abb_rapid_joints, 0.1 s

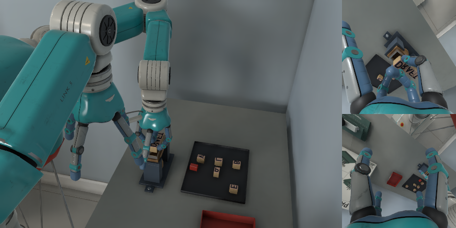R joints 101 10 -47 84 94 -115 6, 349 66 323, 0 0 -100, 0 100 0, 126, tips 0 -73 123, 72 0 123, 0 72 123, -72 0 123. L joints 61 86 -63 138 -90 81 -102, 310 314 118, -3 -1 -100, -98 -21 3, 18, tips 0 16 124, 99 0 106, 0 -15 123, 17 0 87. Torso joints 406. Camera 644 -274 704, -35 73 -58, 90 44 0
T_ROB_R: MoveAbsJ [101.4,10.3,-47.1,83.9,94.5,-115.1,6.4], vmax, fine, tool0;
T_ROB_R: g_MoveTo 126.1;
T_ROB_R: Set_thumb [0.0,-72.5,123.2];
T_ROB_R: Set_index [72.4,0.0,123.3];
T_ROB_R: Set_middle [0.0,72.4,123.3];
T_ROB_R: Set_ring [-72.4,0.0,123.3];
T_ROB_L: MoveAbsJ [61.3,86.0,-63.0,137.6,-90.0,80.8,-101.8], vmax, fine, tool0;
T_ROB_L: g_MoveTo 17.6;
T_ROB_L: Set_thumb [0.0,16.0,123.5];
T_ROB_L: Set_index [98.5,0.0,106.4];
T_ROB_L: Set_middle [0.0,-15.0,123.1];
T_ROB_L: Set_ring [16.7,0.0,86.9];
Set_torso [405.7];

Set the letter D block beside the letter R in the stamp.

T_ROB_L: MoveAbsJ [60.6,85.8,-63.3,137.1,-90.8,80.4,-102.1], vmax, fine, tool0;
T_ROB_L: g_MoveTo 2.9;
T_ROB_L: Set_thumb [0.0,10.5,121.4];
T_ROB_L: Set_index [97.8,0.0,105.7];
T_ROB_L: Set_middle [0.0,-5.9,119.2];
T_ROB_L: Set_ring [16.6,0.0,86.9];
